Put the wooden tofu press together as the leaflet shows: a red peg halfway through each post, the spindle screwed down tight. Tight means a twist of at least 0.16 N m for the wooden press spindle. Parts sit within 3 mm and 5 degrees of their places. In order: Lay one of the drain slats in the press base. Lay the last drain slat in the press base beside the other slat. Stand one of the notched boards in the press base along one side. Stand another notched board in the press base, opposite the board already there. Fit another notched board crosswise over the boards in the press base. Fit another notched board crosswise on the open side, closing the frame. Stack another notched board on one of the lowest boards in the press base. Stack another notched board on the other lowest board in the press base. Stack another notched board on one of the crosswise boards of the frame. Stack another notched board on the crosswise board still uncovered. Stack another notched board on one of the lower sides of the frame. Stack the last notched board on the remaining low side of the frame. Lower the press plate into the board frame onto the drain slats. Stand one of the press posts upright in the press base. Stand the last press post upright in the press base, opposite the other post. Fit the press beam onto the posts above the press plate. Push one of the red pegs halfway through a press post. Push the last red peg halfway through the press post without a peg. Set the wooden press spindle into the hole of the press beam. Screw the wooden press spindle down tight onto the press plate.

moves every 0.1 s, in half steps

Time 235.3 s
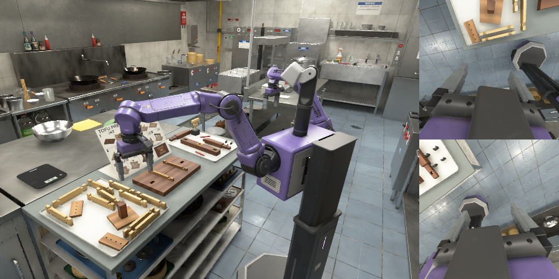C525 R602633666500600500581500559094e620574584 L437627446500600500580500560094e516571475

hold
B500500498
B500500493
B500500485
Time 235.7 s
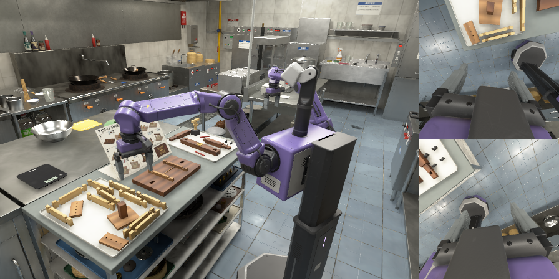C525 R604633666500600500581500558094e620574584 L436627448500600500581500558094e515571476

B500500477
R504500502 L501498503 B500500469
B500500462
L501500503 B500500455
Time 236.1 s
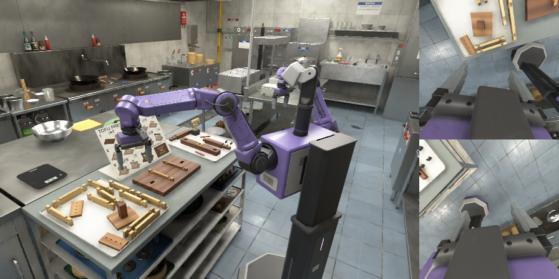C525 R620633666500600500587500550094e627574583 L431627465500600500586500550094e513571484

L501500503 B500500449
B500500443
R502502501 L501498503 B500500438
B500500433
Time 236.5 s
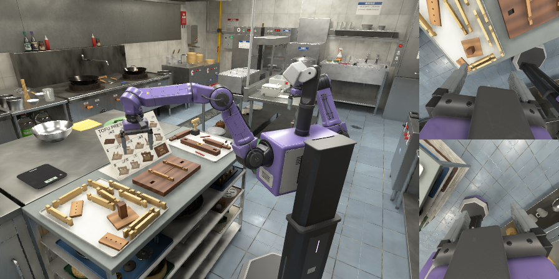C525 R647633662500600500594500534094e639573579 L427627497500600500594500535094e511571500

R503500499 B500500428
R503500499 B500500424
L500500500 B500500420
R503500499 B500500418
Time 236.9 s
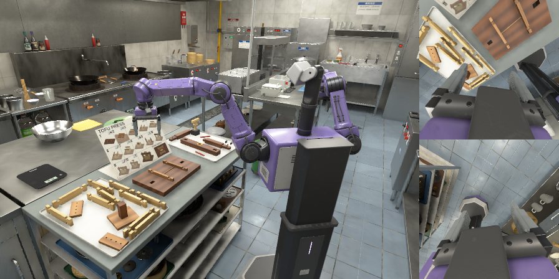C525 R682633649500600500599500512094e655573570 L429627538500600500599500513094e512571522

L501500503 B500500416
B500500415
B500500413
B500500413
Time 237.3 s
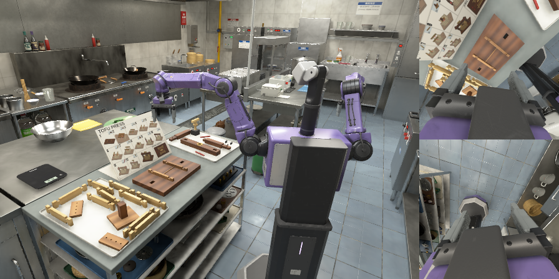C525 R711633630500600500600500490094e669573557 L441627577500600500600500491094e519571546

B500500414
B500500416
B500500418
B500500421
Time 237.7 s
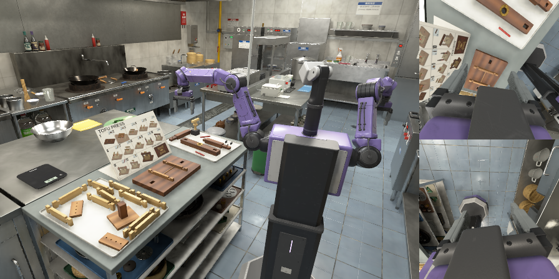C525 R742633597500600500593500463094e680573540 L467627621500600500593500464094e532571567

B500500424
L499498497 B500500428
B500500432
B500500438
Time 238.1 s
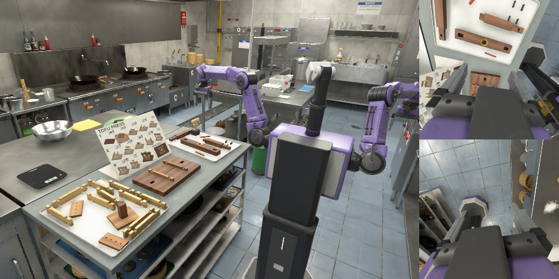C525 R758633567500600500583501445094e686573524 L494627647500600500584500445094e546571582

L498500499 B500500444
R499500502 B500500450
B500500456
L498500499 B500500463
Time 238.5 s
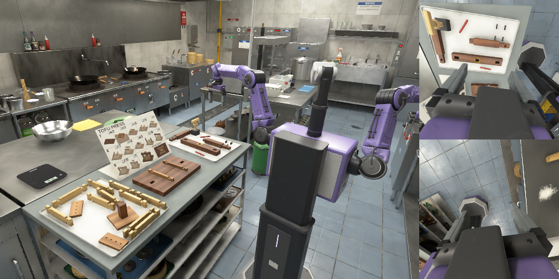C525 R764633547500600500575501434094e687573512 L513627661500600500576500435094e559571590

B500500470
R497498501 L496500498 B500500477
B500500485
R498498504 L496500498 B500500493
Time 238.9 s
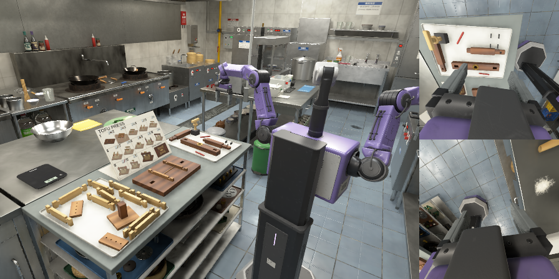C525 R767633536500600500570501429094e688573507 L525627668500600500571500429094e565571594

B497500498
R499500502 B491500500
B482500501
B473500501
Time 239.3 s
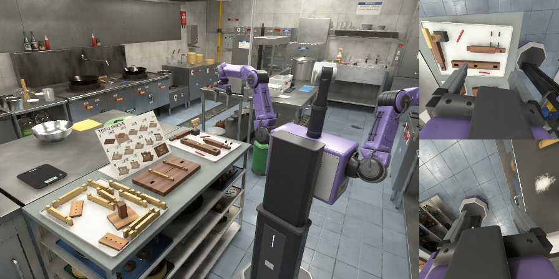C525 R764633533499600500570500429094e685574504 L521627665500600500571500429094e562571591

B464500500
B457500500
L497500497 B450500500
B444500500
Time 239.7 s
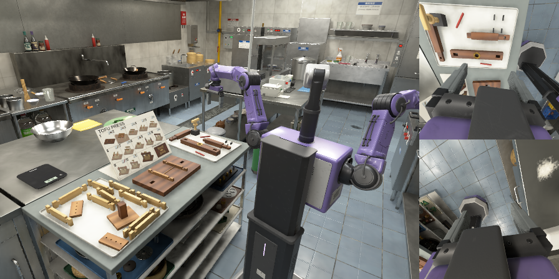C525 R752633521500600500570500429094e673574491 L510627653500600500571500429094e550571579

B438500500
B434500500
B431500500
B429500500
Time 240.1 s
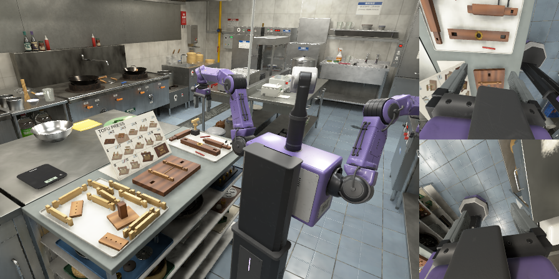C525 R730633499500600500570500429094e653574472 L487627630500600500571500429094e531571559

B428500500
B428500499
B429500499
B431500500
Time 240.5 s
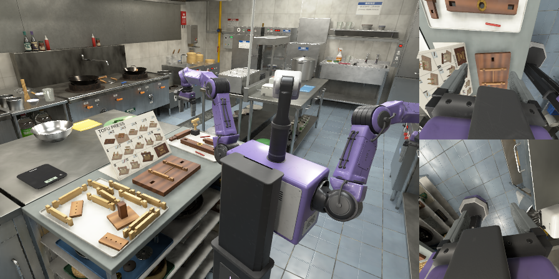C525 R708633477500600500570500429094e632574450 L466627609500600500570500429094e509571538

B435500500
B440500500
B445500500
B451500500
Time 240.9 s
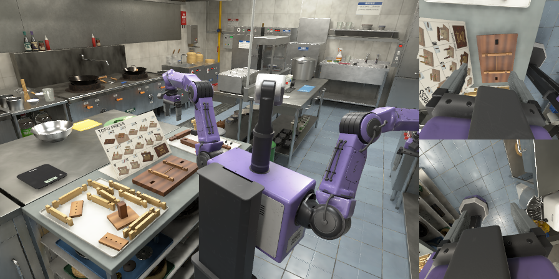C525 R691633459500600500570500429094e614573432 L448627591501600500571500429094e491571519

B459500500
B467500500
B475500500
B483500500
